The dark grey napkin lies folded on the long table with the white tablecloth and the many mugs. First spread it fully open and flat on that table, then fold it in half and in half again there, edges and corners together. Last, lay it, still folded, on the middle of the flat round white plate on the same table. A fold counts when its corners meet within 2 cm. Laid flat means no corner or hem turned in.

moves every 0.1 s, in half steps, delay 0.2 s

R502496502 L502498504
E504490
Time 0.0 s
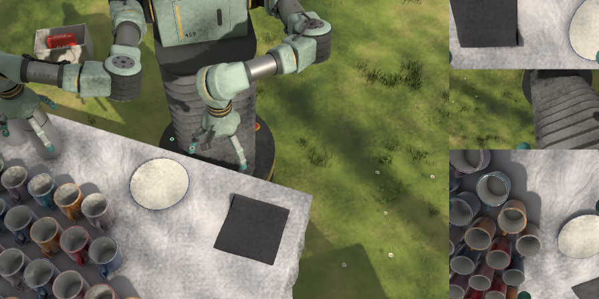C556 R361741432500600500599500514142t500418647i571541647m429541647e427701440 L486745417500600500401500485142t500582647i571459647m429459647e542695458

E514467
E525440
E531426
E527436
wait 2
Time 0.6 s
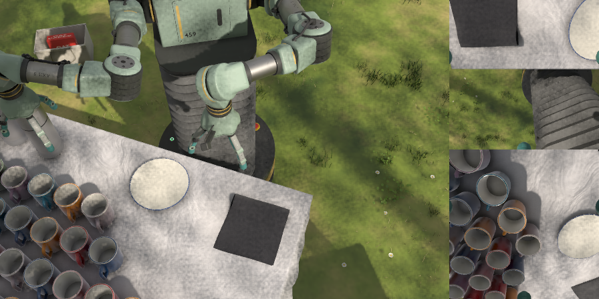C556 R361741432500600500599500514142t500418647i571541647m429541647e427701440 L486745417500600500401500485142t500582647i571459647m429459647e542695458

hold
hold
hold
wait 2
R525500486t500508500i493496500m507496500 L501520480495486503500t500492500i493504500m507504500
R546504467t500512500i490494500m510494500 L501544460493472507500t500488500i489506500m511506500
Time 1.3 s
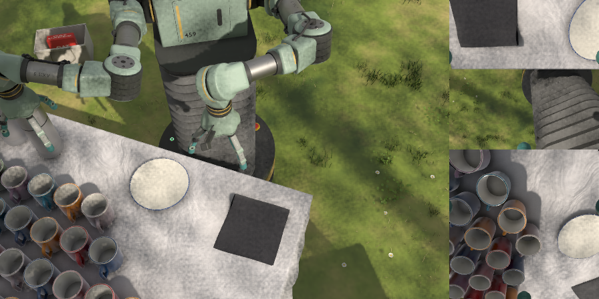C556 R361741432500600500599500514142t500418647i571541647m429541647e427701440 L486745417500600500401500485142t500582647i571459647m429459647e542695458

R567508451t500511500i490494500m510494500 L500566441490458510500t500489500i490506500m510506500
R573508443t500508499i491495499m509495499 L501574435488454512500t500491500i491505500m509505500
R575508444t500506500i491495500m509495500 L499574433488454512500t500494500i490506500m510506500
R572508445t500505500i491495500m509495500 L499572435488454512500t500495500i490506500m510506500
R572508447t500506500i490494500m510494500 L497572435488454512500t500495500i491505500m509506500
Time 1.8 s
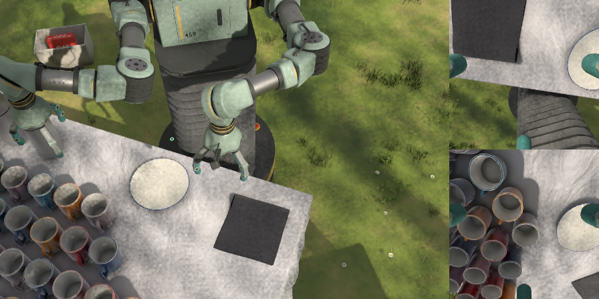C556 R370743424500600500599500514117t500432647i557533647m443533647e434704440 L485755407495600495407494464118t500567647i558467647m442467647e542703456

R572508445t500507500i490494500m510494500 L499572435488454510500t500493500i490506500m510506500
R573508443t500508500i490494500m510494500 L499574435486454510500t500492500i490506500m510506500
R575506444t500508500i490494500m510494500 L499574435486454510500t500492500i490506500m510505500
R577508444t500508500i490494500m510494500 L498574439486454512500t500492500i490506500m510506500
R580508445t500508500i490494500m510494500 L498574441488456512500t500491500i490506500m510506500
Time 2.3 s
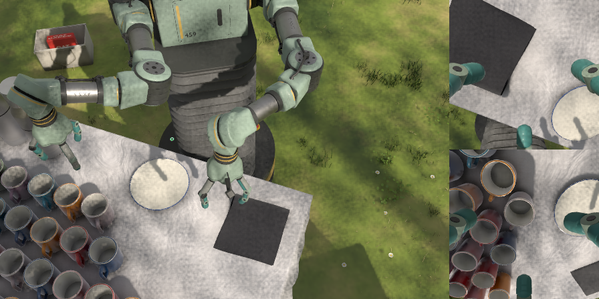C556 R385745413500600500599500514088t500443647i543525647m457525647e444709442 L485770393491598485424484437088t500557647i543475647m457476647e538716454

R591512443t500509500i495498500m505498500 L501576449490460510500t500491500i495503500m505503500
R602514440t500511500i495498500m505498500 L501578458492466511500t500489500i495502500m505502500
R614516440t500512500 L504582466494468511500t500488500
R620516439t500503500i494496499m506496499e531526511 L505584470494470511500t500497499i493504498m507504498
R624518438t500511497i483490494m517490494 L507584473494470511500t500488497i483510494m517510494
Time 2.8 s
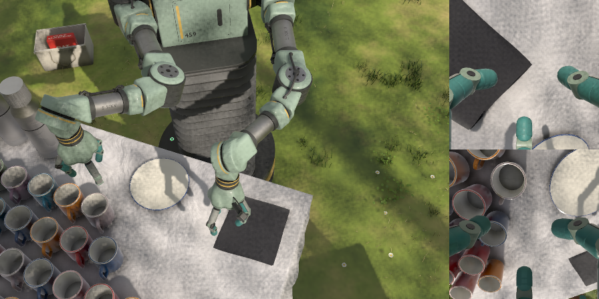C556 R403748401500600500599500514063t500457647i533519647m467519647e451714444 L484786381490596475446474420062t500543647i532481647m467481647e532728453

R618516441t500504499i496498499m503498499 L506580477494472511500t500497500i501500500m499500500
R584512460t500502500i505502501m495502501 L505556485495480507500
R546506479 L501530494
Rt500499501 L500506500498496502500
hold
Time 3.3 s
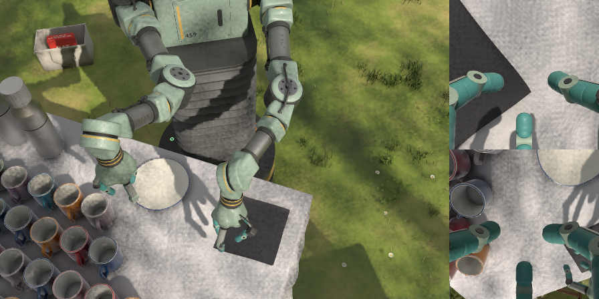C556 R425752389499600501599500514052t500464646i529516646m471516646e456719446 L486803375488595470465468412053t500536647i530483646m470483646e527740455

Ri501501500m499501500
hold
L501498504
R499496504
R499494506 L501496508
R499492506 L501494508
hold
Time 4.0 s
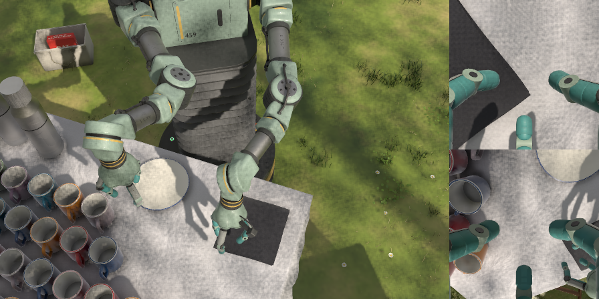C556 R426752388500600500599500514056t500464647i531518646m469518646e456719446 L485803375488595470465467412055t500536647i531482647m469482647e527741455

hold
hold
L508520499
L513542494
L513554496
L508548499
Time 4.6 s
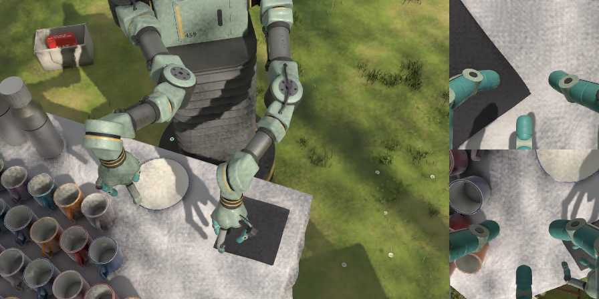C556 R426751389500600500599500514056t500464647i531518646m469518646e457719446 L485803375488594470465467412055t500536647i531482647m469482647e527741455

L504534503
L501526504
hold
L499504506
L501498506
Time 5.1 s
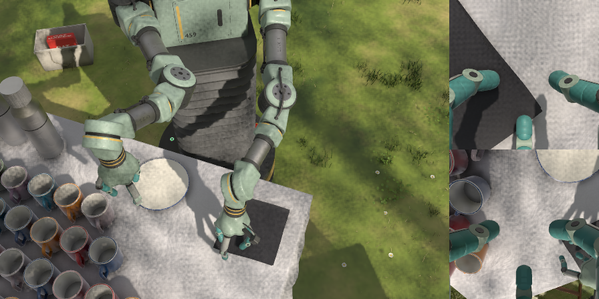C556 R426751389500600500599500514056t500464647i531518646m469518646e457719446 L487813374488595470465467412055t500536647i531482647m469482647e523745456

hold
hold
hold
hold
hold
L501494506
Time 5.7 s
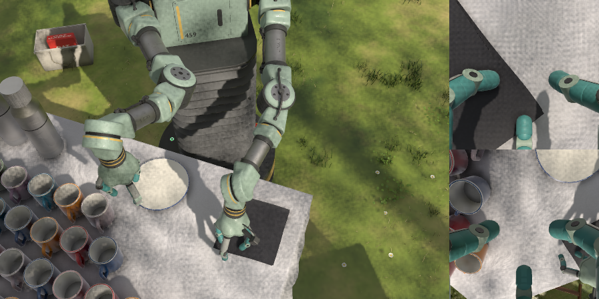C556 R426751389500600500599500514056t500464647i531518646m469518646e457719446 L487814374488595470465467412055t500536647i531482647m469482647e522746456

hold
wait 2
L503496507t500495500i496502500m504502500
hold
L505498507t500494500i496503500m504502500
L505498509t500494500i496503500m504502500
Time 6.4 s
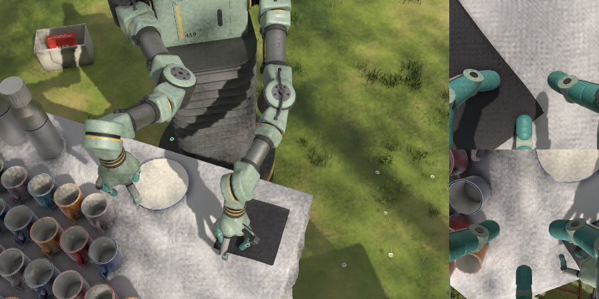C556 R426751389500600500599500514056t500464647i531518646m469518646e457719446 L487814374488595470465467412051t500533647i530483647m470483647e523746456

L507498509t500495500i496503500m504502500
Lt500494500i496502500m504503500
L507498507t500495500i495502500m504503500
L505498507t500495500i495502500m504503500
L505498507t500495500i496502500m504502500
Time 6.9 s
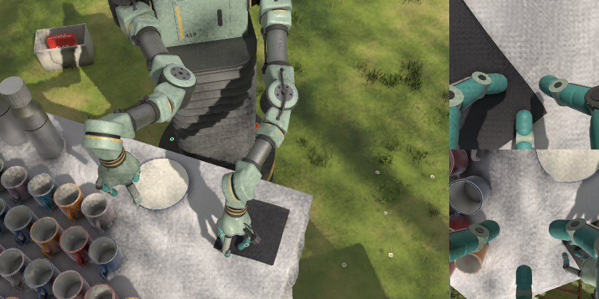C556 R426751389500600500599500514056t500464647i531518646m469518646e457719446 L488814375488594470465467412037t500525647i524487647m476486647e525746456

L505498507t500495500i496503500m505502500
L505498507t500495500i496503500m505502500
L505498507t500495500i496503500m504502500
L505498507t500495500i495502500m504503500
L507498507t500495500i495502500m504503500
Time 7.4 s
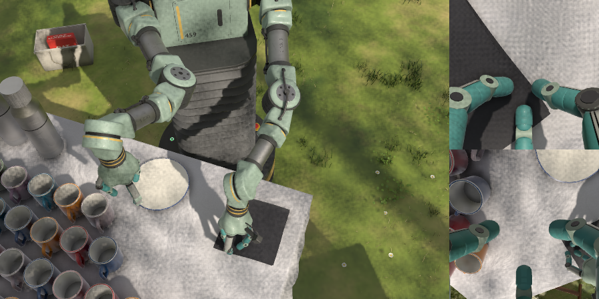C556 R426751389500600500599500514056t500464647i531518646m469518646e457719446 L489814375488595470465467412022t500517647i518490647m482490647e526747456

Lt500495500i495502500m504503500
L507496507t500495500i495503500m505503500
L505496507t500495500i495503500m505503500
L505498507t500494500i495503500m505503500
L505498507i495503500m505503500
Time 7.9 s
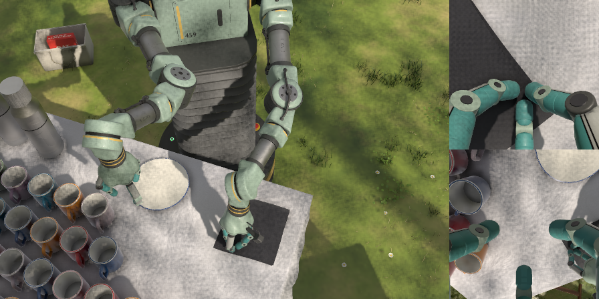C556 R426751389500600500599500514056t500464647i531518646m469518646e457719446 L490815376488595470465467412007t500509647i511493647m488493647e528747457

L505498507i495503500m505503500
L505496507t500497499i497502499m503501499
L505496507t500494497i494504496m506503496
Lt500495497i495504496m505503496e491508503
Lt500495497i494504496m506504496
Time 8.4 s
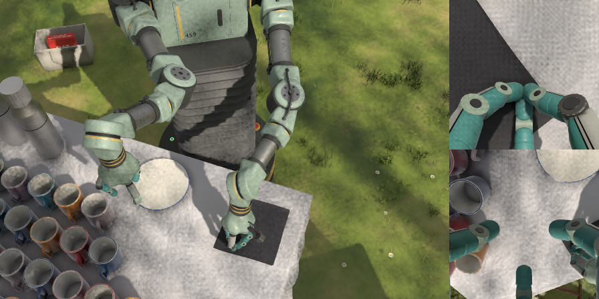C556 R426751389500600500599500514056t500464647i531518646m469518646e457719446 L491815376488595470465467412000t500506648i507495648m492495648e529747457

L501492504m506504497
L501484504
L505472507
L513460508
L524446514m505503497
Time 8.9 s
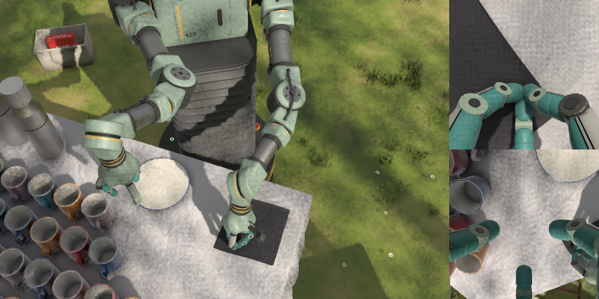C556 R426751389500600500599500514056t500464647i531518646m469518646e457719446 L491814376488595470465467412000t500506647i507495647m493495647e530748457

L531436518
L528448517
Li495503497
Lt500496497
hold
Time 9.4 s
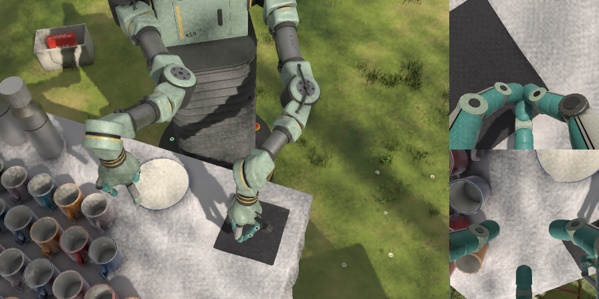C556 R426751389500600500599500514056t500464647i531518646m469518646e457719446 L496804379488594469465467412000t500506647i507495647m493495647e539744457

Lt500496498
hold
hold
L500496502
L498496500m505502497
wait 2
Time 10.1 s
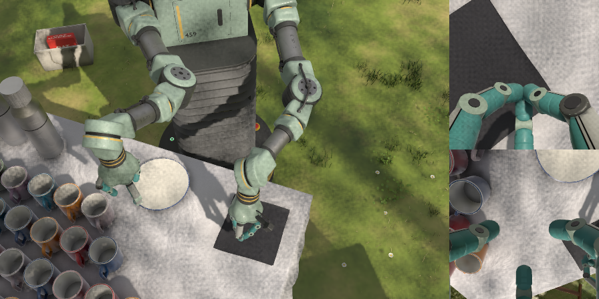C556 R426751389500600500599500514056t500464647i531518646m469518646e457719446 L496804379488595470465467412000t500506647i507495647m493496647e540743457

Lt500496498
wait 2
L496502501t500500498i498501498m502501498
L492504501t500513500i509494500m491495500
L486508500t500526500i521487500m479488500
L486508498t500527500i525486500m476486500
L484508497t500520499i519490500m482490500
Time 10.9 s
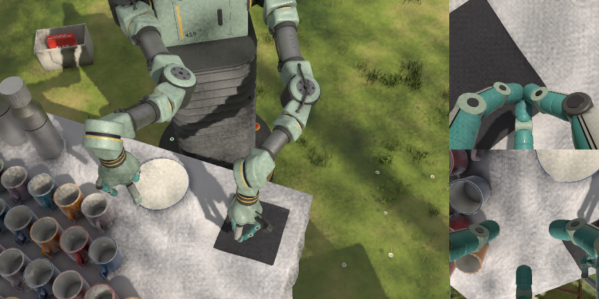C556 R426751389500600500599500514056t500464647i531518646m469518646e457719446 L495804378488594470465467412002t500509646i508494646m492495646e539743457

L484508497t500509500i510495500m491495500
L484508497i503499500
L484508497
L484506499
L486506500t500499500
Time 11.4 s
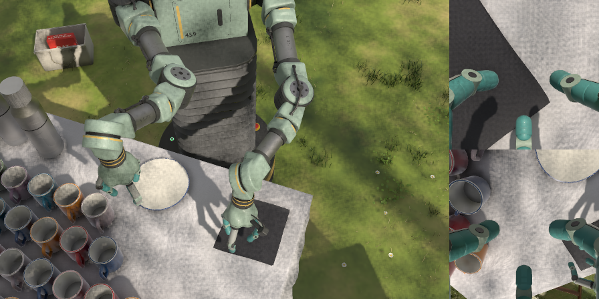C556 R426751389500600500599500514056t500464647i531518646m469518646e457719446 L492806377488595470465467412057t500537647i532481647m469482646e534744456

L486506500m500501500
L486508498
L486508498
L484508497
L484506499
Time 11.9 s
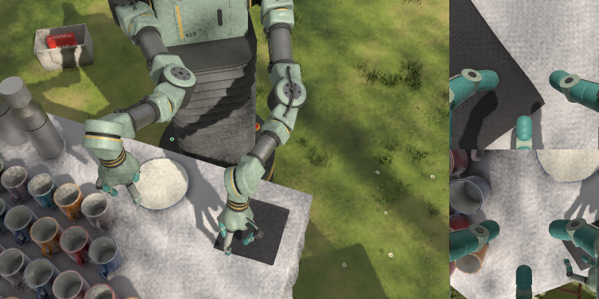C556 R426751389500600500599500514056t500464647i531518646m469518646e457719446 L489808376488595470465467412057t500536647i532481647m468482646e529745456

L486508500
L490512500
L495516503
L499518504
L501520506
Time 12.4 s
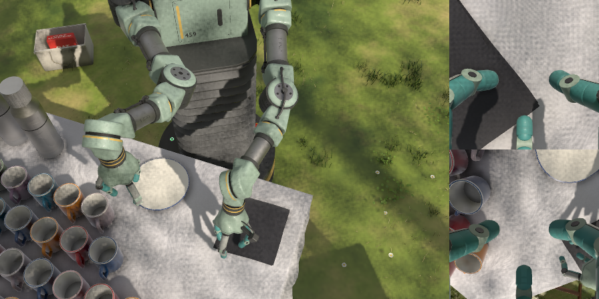C556 R426751389500600500599500514056t500464647i531518646m469518646e457719446 L486811375488595470465467412056t500536647i532481647m468482646e524745456

L501518504
L501516506
L501510506
Li500501500
Lm501499501
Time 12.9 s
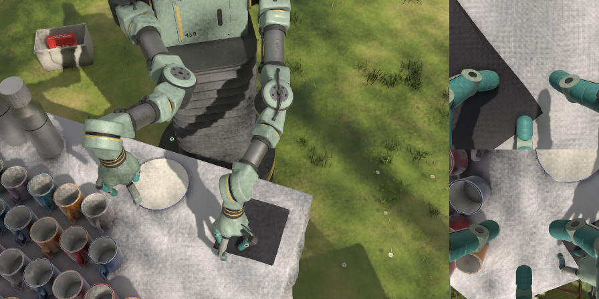C556 R426751389500600500599500514056t500464647i531518646m469518646e457719446 L486815374488595470465467412056t500536647i531482646m468483646e521747457

Lm501498501
Li499499501
Lm501497501
Lt500495500i496501501m504501501
L501508504
L503508505t500495500
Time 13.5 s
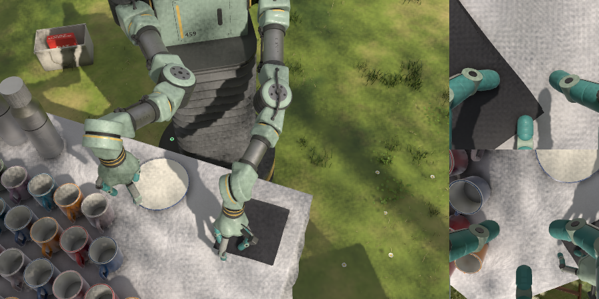C556 R426751389500600500599500514056t500464647i531518646m469518646e456719446 L486815375488595470465468412055t500536647i531483646m469483646e520747457

L505508507t500495500i496501500m505501500
Lt500495500i496501500m505501500
L505508507t500495500i496501500m505501500
L505508507t500495500m505500500
L507508509t500495500i496501501m505500500
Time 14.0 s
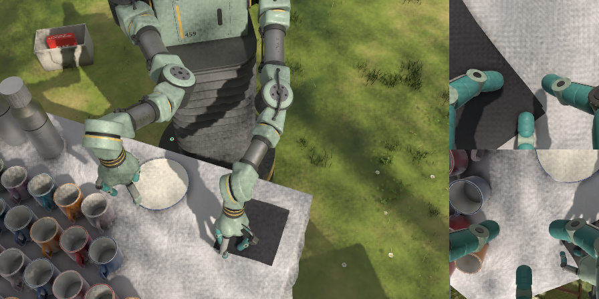C556 R426751389500600500599500514056t500464647i531518646m469518646e456719446 L486815375488595470465467412043t500527647i528485646m473487646e521747457

Lt500495500
L507508509t500495500i496500501m505500501
Lt500495500i496500501
L505508509t500495500i495500501m505500501
L505508509t500495500i495500500m506500500
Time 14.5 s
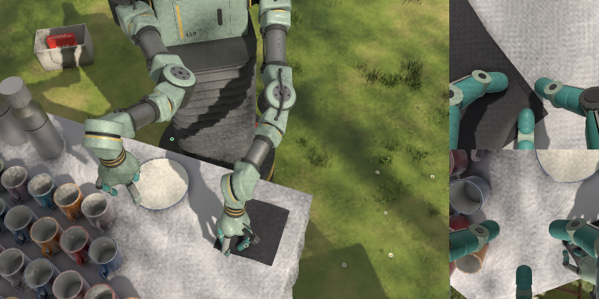C556 R426751389500600500599500514056t500464647i531518646m469518646e456719446 L487815375488594469465467412032t500520647i525488646m477490646e523747457

L507508509t500495500i494500500m506501500
Lt500495500i494500500m506500500
L507508509t500495500m506500500
Lt500495500i495499501m506500500
L507508509t500495500i495499501m506500500
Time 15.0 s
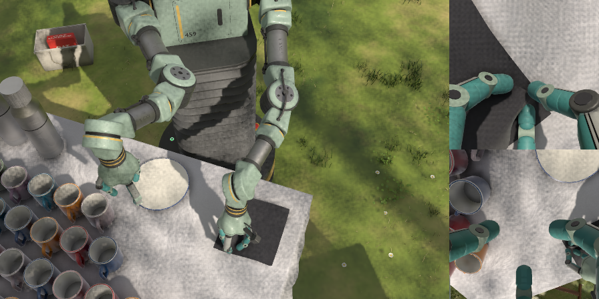C556 R426751389500600500599500514056t500464647i531518646m469518646e456719446 L488815376488594469465467412020t500512647i521492646m482493647e525748457

L505508509t500495500i495499501m505500500
L505508509t500494500i494499500m505500500
R500498502 L505508509t500494499i494499500m506501500
Lt500498499i494500500
L507510509i494501500m502499499
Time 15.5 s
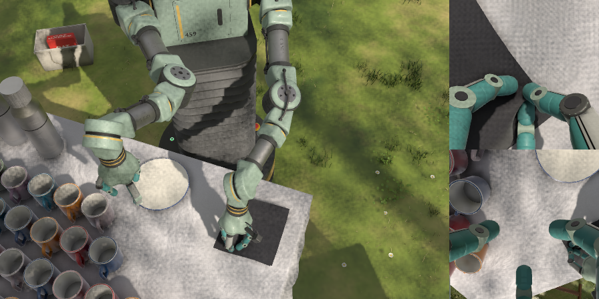C556 R426751389500600500599500514056t500464647i531518646m469518646e457719446 L489816376488594469465467413010t500507648i516494647m487495647e527748457

Li495501500
L507506507i494501500
L503500507t500486493i487505493m516506492
L505490509t500476485i476512482m528513482
L509476510t500469477i468516471m536518470
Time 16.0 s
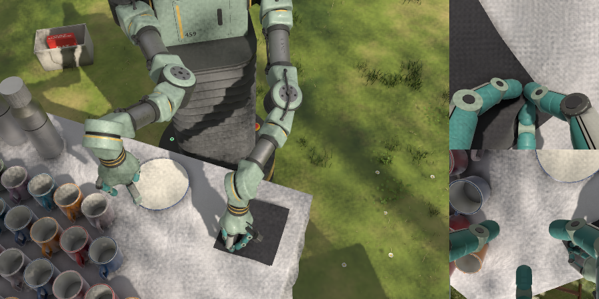C556 R426751389500600500599500514056t500464647i531518646m469518646e456719446 L489816376488594469465467412007t500508648i511496647m486496647e528749457

L518454513t500472479i473515475m534518471
L530430517i475513478
L531430518m533519472
L524450514
hold
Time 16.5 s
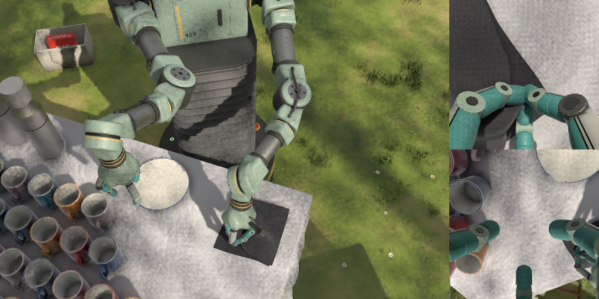C556 R426751389500600500599500514056t500464647i531518646m469518646e457719446 L492809378488594469465467412000t500505647i505498643m490494645e534746457

hold
hold
hold
hold
hold
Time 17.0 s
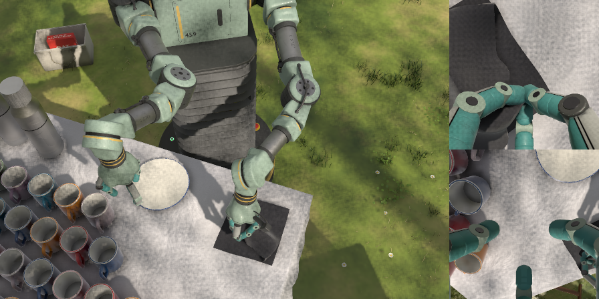C556 R426751389500600500599500514056t500464647i531518646m469518646e457719446 L495805379488594470465467412000t500505647i505498643m490494646e539743457

hold
hold
hold
hold
hold
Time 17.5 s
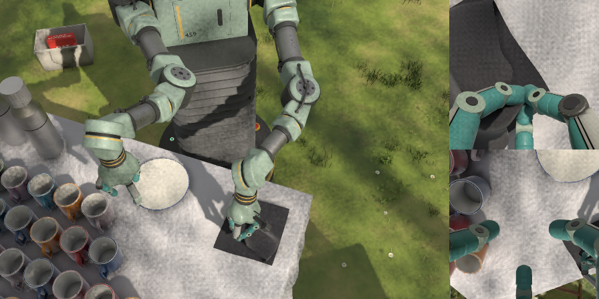C556 R426751389500600500599500514056t500464647i531518646m469518646e457719446 L495805379488595470465467412000t500505647i505498643m490494646e539743457

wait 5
L513494506498512502500
L525490510495524503500
L538488515493534505500
L540488517493538507500
L542488517491538507500
L540488515491538505500
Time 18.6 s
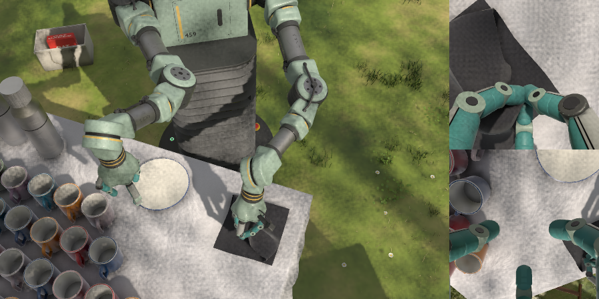C556 R426751389500600500599500514056t500464647i531518646m469518646e457719446 L498804380483594469455465418000t500505647i505498643m490494646e544744458

L540488515491540505500
L540490515493540505500
L542494515491538507500e539516521
L540496517489536506500
L540500517487536506500
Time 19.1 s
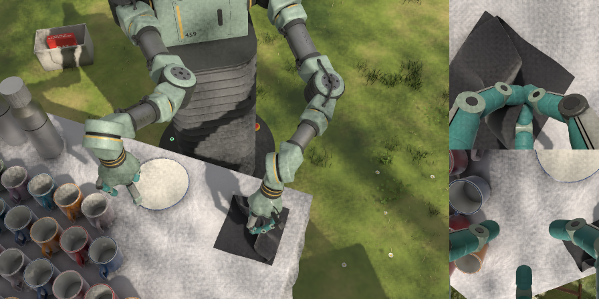C556 R426751389500600500599500514056t500464647i531518646m469518646e457719446 L506802383471591470436458436000t500505647i505498643m490494646e556745462

L540502517487536506500
L540502515487538506500
L538504517487538506500
L538502515487538506500
L538504515487534506500
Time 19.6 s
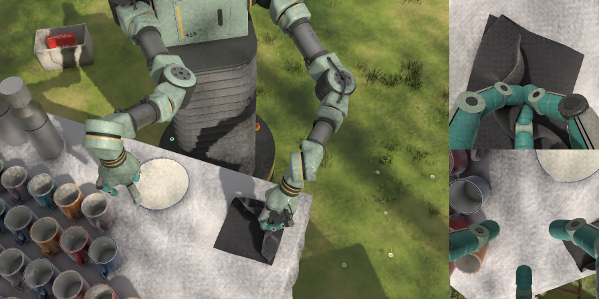C556 R426751389500600500599500514056t500464647i531518646m469518646e457719446 L514803386459587472424451458000t500505647i505498643m490494646e565748467

L527500511491524505500
hold
hold
hold
hold
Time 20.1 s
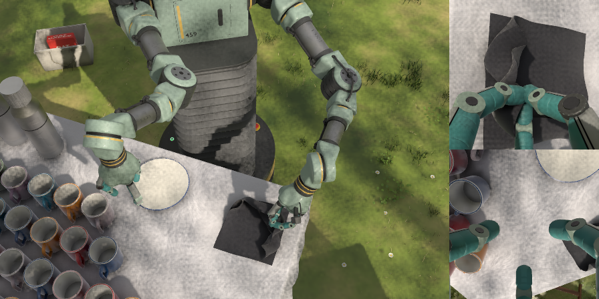C556 R426751389500600500599500514056t500464647i531518646m469518646e457719446 L520803388452584474419446476000t500505647i505498643m490494646e570749471

hold
hold
L497498504
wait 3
R495498505502498502500
R489500506503498507500
R482504509506496511500
R473506514509494518500
R464510518512490522500
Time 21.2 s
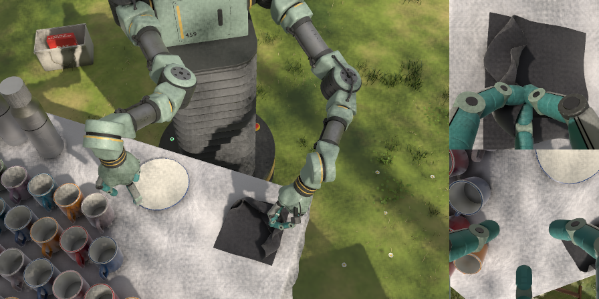C556 R425751389499600501599501515056t500464647i531518646m469518646e457719446 L520804388452584474419446476000t500505647i505498643m490494646e570749471

R458510521515488529500
R451508524521486534500e485530493
R445506527523484541500e485538493
R438502532529482546500e485540493
R433496533534480548500e483542495
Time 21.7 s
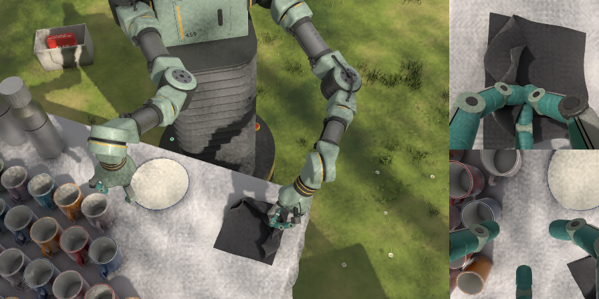C556 R418753392482598509596515522056t500464647i531518646m469518646e456722446 L520804388452584474419446476000t500505647i505498643m490494646e570749471

R431488535540480553500e482544497
R431478537547478559500e480548497
R435468536552478564500e482550499
R443458535558478567500e480556499
R454446531563480570500e479560503
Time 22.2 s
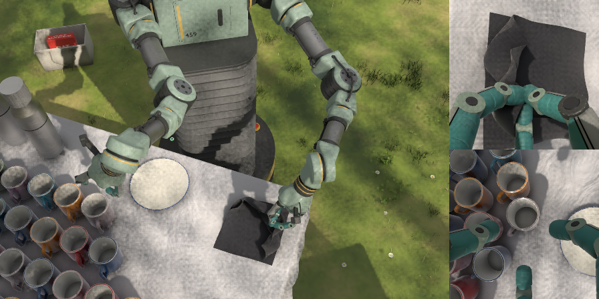C556 R404752399448581526582539541056t500464647i531518646m469518646e454730446 L520804388452584474419446476000t500505647i505498643m490494646e570749471

R467436529569484573500e477562504
R475428526575490574500e473564505
R480422525581498575500e463566504 L498496502
R479420527585510573500e449570503
R483420528589524572500e437570503
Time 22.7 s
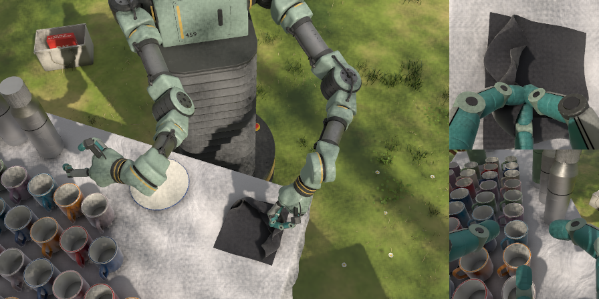C556 R394740405415531543552547571056t500464647i531518646m469518646e451743447 L520804388452584474419446476000t500505647i505498643m490494646e570749471

R496422524591538572500e426572506
R515430517591548574500e421574509
R541440507588560580500e412574513
R564438503575570594500e394572516
R582432506550570608500e372560515
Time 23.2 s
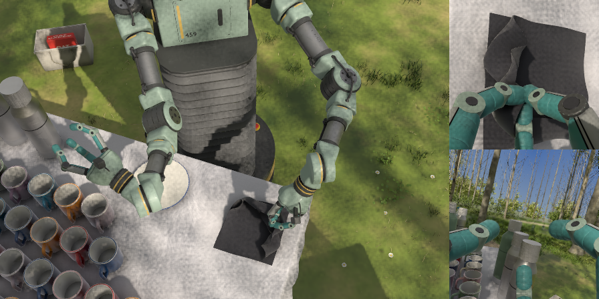C556 R393722409426457552547522586056t500464647i531518646m469518646e440758449 L520804388452584474419446476000t500505647i505498643m490494646e569749471

R600434519522558619500e360546513
R617452530503542624500e358528512
R631488539495528627500e362516515
R639532542491522626500e365508519
R637580544491516626500e366502526
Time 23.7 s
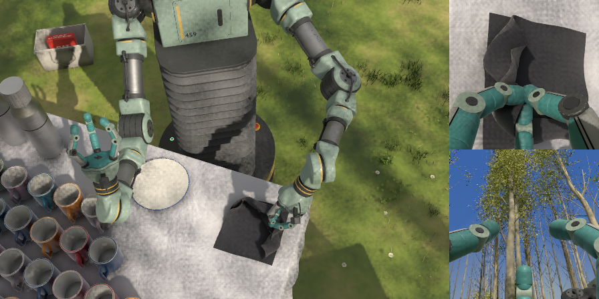C556 R412709411501412548563538568056t500464647i531518646m469518646e417771452 L520804388452584474419446476000t500505647i505498643m490494646e569749471

R624624544491512624500e369494528
R614642544493502623500e386482523
R615624540502488618500e425460499
R626586536513476614500e469438470
R633552529524474612500e501420449
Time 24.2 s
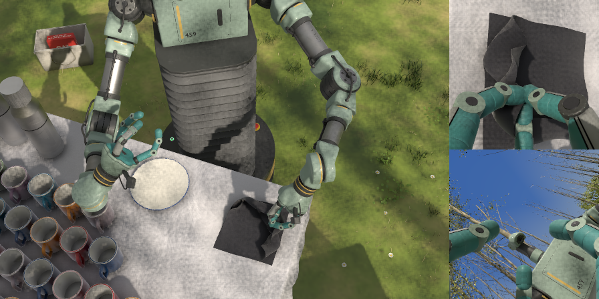C556 R441726418571448548516579560056t500464647i531518646m469518646e391773458 L520804388452584474419446476000t500505647i505498643m490494646e569749471

R630540524527478612500e516408442
R614542522525488612500e520406445
R594548518522498609500e521404449
R575554513518508607500e520404455
R556560506513518604500e517404460
